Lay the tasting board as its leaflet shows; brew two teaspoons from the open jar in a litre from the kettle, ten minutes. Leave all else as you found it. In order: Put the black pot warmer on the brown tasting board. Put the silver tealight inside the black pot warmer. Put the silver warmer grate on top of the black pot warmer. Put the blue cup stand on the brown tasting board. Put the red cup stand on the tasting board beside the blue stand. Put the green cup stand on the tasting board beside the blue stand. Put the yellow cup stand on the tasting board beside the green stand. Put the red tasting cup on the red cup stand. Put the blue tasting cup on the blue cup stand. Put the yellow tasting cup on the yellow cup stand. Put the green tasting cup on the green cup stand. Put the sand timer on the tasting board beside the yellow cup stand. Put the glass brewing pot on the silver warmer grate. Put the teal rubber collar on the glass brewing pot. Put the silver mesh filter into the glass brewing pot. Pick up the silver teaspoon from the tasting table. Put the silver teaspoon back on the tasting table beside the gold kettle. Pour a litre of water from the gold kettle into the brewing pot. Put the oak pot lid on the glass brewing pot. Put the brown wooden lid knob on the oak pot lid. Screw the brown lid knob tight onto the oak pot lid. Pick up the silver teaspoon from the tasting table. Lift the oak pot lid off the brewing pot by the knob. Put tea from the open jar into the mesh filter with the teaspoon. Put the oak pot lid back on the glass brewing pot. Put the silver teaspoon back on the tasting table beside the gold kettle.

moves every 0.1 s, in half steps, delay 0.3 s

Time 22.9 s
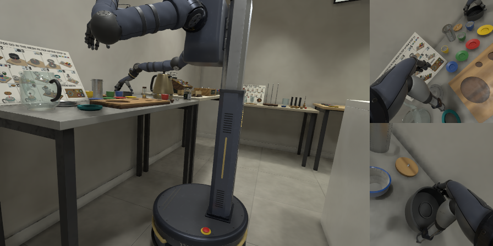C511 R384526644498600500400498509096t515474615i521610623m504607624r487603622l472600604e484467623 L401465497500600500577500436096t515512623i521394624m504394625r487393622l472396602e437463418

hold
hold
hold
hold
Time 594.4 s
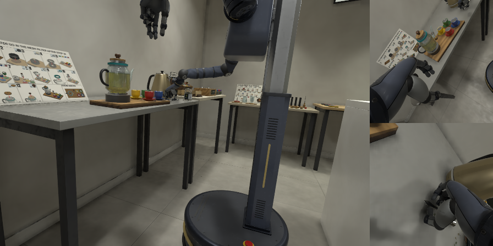C511 R477534623509598517412500547011t517529606i518566608m506544574r491540566l479539560e573472618 L475462428500600500558500418047t515484625i523423625m506423626r490460566l479461559e554401367

R500500500
R501504502
Rt500505500i500495500
R500502500
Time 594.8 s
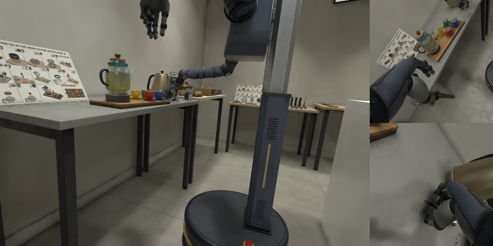C511 R477534622509598517412500547011t517529606i518566608m506544574r491540566l479539560e573472618 L475462428500600500558500418047t515484625i523423625m506423626r490460566l479461559e554401367

Ri500495500
Ri501495500
Rt500501500i501495500
Rt500501500i501495500
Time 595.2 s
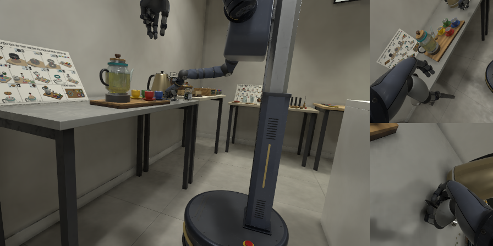C511 R477535623508598517412500547005t517533606i518562608m506544574r491540566l479539560e573472618 L475462428500600500558500418047t515484625i523423625m506423626r490460566l479461559e554401367

Rt500503500i500496500
Rt500503500i500496500
Rt500501499i500499499
Rt501502498i501497498m500500498r500501498l500500498
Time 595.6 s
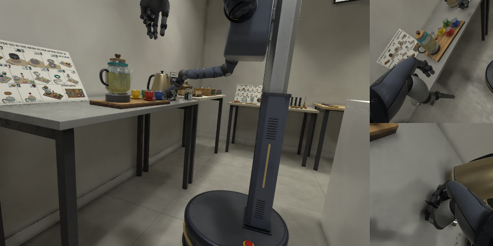C511 R477535623508598517412500547001t517534606i519556608m506544574r491540566l479539560e573472618 L475462428500600500558500418047t515484625i523423625m506423626r490460566l479461559e554401367

R501504502m500500497r500500497
Rt501504499i501496499m500500497l500500497
Rt500504499m500500497r500500497
R500504500m500500497l500501498
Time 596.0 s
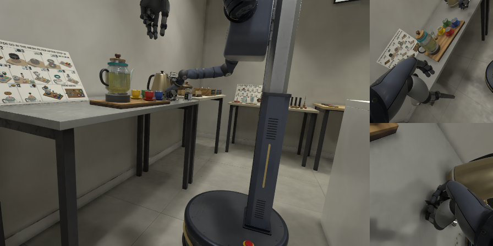C511 R477535623508598517412500547000t518535606i519555607m506544572r491540565l479539558e573472618 L475462428500600500558500418047t515484625i523423625m506423626r490460566l479461559e554401367

hold
Rr499501499
hold
hold
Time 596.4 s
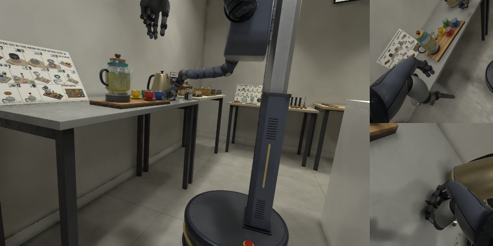C511 R477535623508598517412500547000t518535606i519555608m506544569r491540562l478540556e573472618 L475462427500600500558500418047t515484625i523423625m506423626r490460566l479461559e554401367

hold
hold
hold
hold
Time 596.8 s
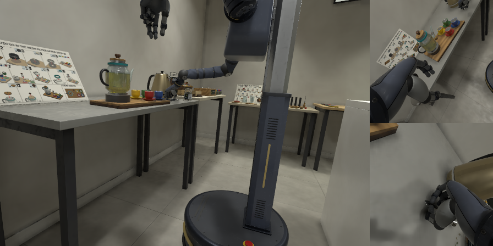C511 R477535623508598517412500547000t518535606i519555608m507544568r490541561l478540556e573472618 L475462428500600500558500418047t515484625i523423625m506423626r490460566l479461559e554401367

hold
hold
hold
hold
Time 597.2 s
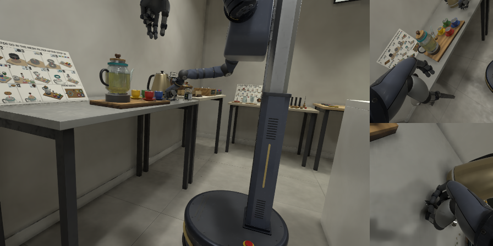C511 R477535623508598517412500547000t518535606i519555608m507544568r490541561l478540556e573472618 L475462428500600500558500418047t515484625i523423625m506423626r490460566l479461559e554401367

hold
hold
hold
hold
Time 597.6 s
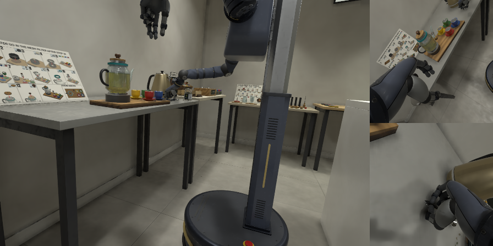C511 R477535623508598517412500547000t518535606i519555608m507544568r490541561l478540556e573472618 L475462428500600500558500418047t515484625i523423625m506423626r490460566l479461559e554401367

R500504500
R500502500
R500498500
R501496502
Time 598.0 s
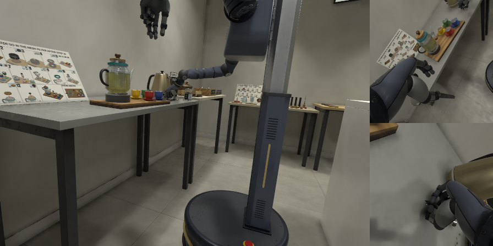C511 R477535623508598517412500547000t518535606i519555608m507544568r490541561l478540556e573472618 L475462428500600500558500418047t515484625i523423625m506423626r490460566l479461559e554401367

R501494502
R500492500i500496498l501500499
hold
hold
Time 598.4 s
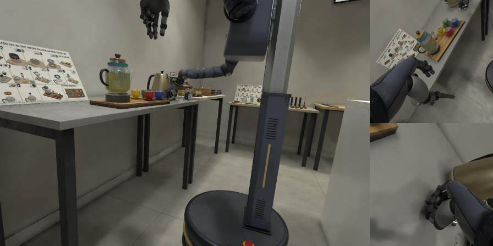C511 R477534623509598516412500547000t517536606i520554608m507544568r490541561l478540556e573472618 L475462428500600500558500418047t515484625i523423625m506423626r490460566l479461559e554401367

hold
R503498498500496500500
R508496495500492500500
R515496490500484500500
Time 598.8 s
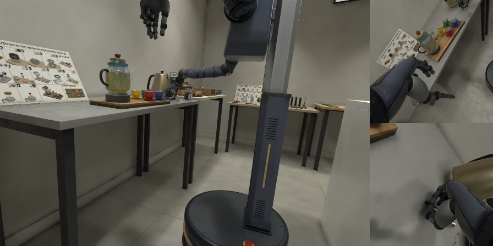C511 R477534623508598516412500547000t517536606i519554608m507544568r490541561l479540555e573472618 L475462428500600500558500418047t515484625i523423625m506423626r490460566l479461559e554401367

R521496484500478500500
R524498482500474500500
R526500481499474498500
R524500482499474498500
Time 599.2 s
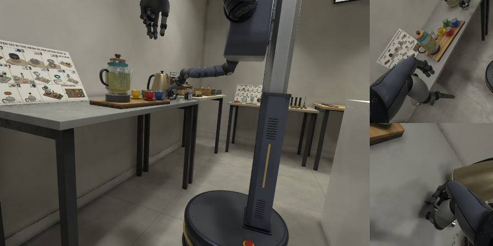C511 R480533621507598518407500537000t517536606i519554608m507544568r490541561l479540555e577469620 L475462428500600500558500418047t515484625i523423625m506423626r490460566l479461559e554401367

R524500482498472501500
R527500483498472501500
R527500483500474500500
R524500482500474500500
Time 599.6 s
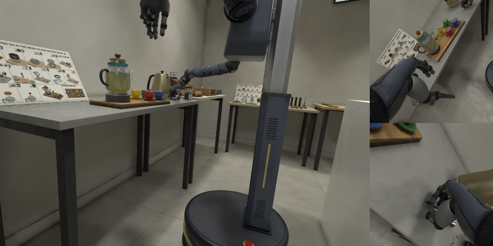C511 R485533617503598518401500516000t517536606i519554608m507544568r490541561l479540555e583464623 L475462428500600500558500418047t515484625i523423625m506423626r490460566l479461559e554401367

R524500482500472500500
R524500482500472500500
R525500484500472500500
R525498484497474499500t501504498m500500499r500501499
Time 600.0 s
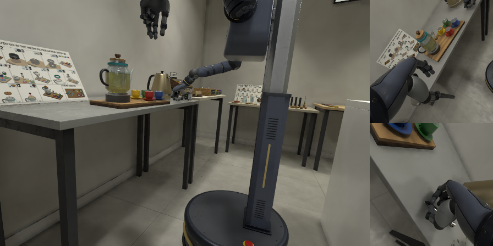C511 R490533613499598519400500496000t517536606i519554608m507544568r490541561l479540555e588458626 L475462428500600500558500418047t515484625i523423625m506423626r490460566l479461559e554401367

R527500483497474499500m500500498r500501498l500500499
R524500482500472500500
R524500482500472500500l500500499
R524500482500474500500m500500499r500500499
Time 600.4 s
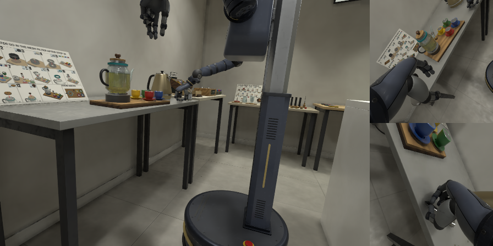C511 R496533609495598518403500475000t518536606i519554608m507544567r490541560l479540554e591452628 L475462428500600500558500418047t515484625i523423625m506423626r490460566l479461559e554401367

R525500484500474500500
R525500484500474500500
R523500483498476501500
R516500488497482499500
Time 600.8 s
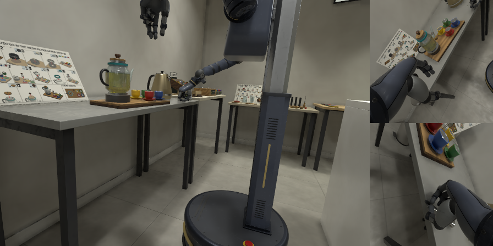C511 R501533605492598517410500456000t518536606i519554608m507544566r490542559l478540554e593447630 L475462428500600500558500418047t515484625i523423625m506423626r490460566l479461559e554401367

R510500494499488498500
R505500497500494500500
R502500499500498500500
hold
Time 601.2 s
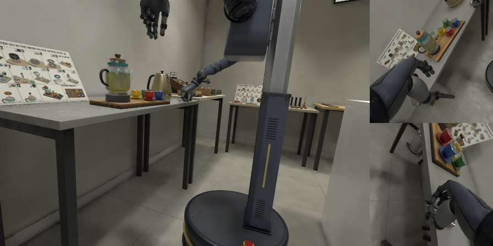C511 R505533603489598515417499444000t518536606i519554608m507544566r490541559l478540554e594444630 L475462428500600500558500418047t515484625i523423625m506423626r490460566l479461559e554401367

hold
R500500500501500502500
R500502500504500502500
R502506499504500502500
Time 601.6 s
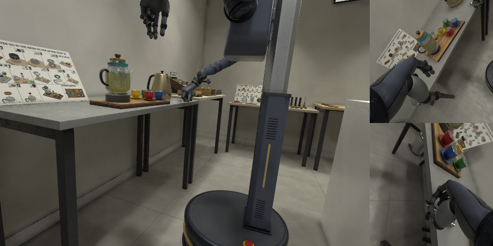C511 R505533602489598515418500443000t518536606i519554608m507544566r490541559l478540554e594444630 L475462428500600500558500418047t515484625i523423625m506423626r490460566l479461559e554401367

R502510499507500503500
R500510500508500505500
R499510498509500506500
R499510498509500506500
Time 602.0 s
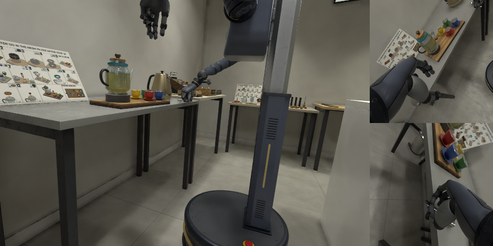C511 R505534603487598518418500442000t518536606i519554608m507544566r490541559l478540554e594444630 L475462428500600500558500418047t515484625i523423625m506423626r490460566l479461559e554401367

R500510500507500507500
R500510500508500505500
R500510500508500505500
R500508500505500504500
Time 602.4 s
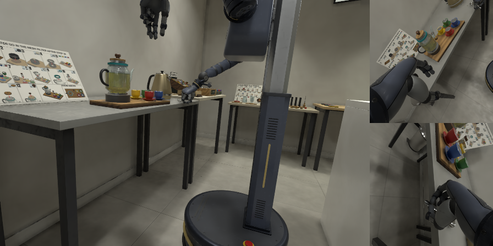C511 R505536602483596523418500442000t518536606i519554608m507544566r490541559l478540554e595446629 L475462428500600500558500418047t515484625i523423625m506423626r490460566l479461559e554401367

R500506500504500502500
hold
hold
hold
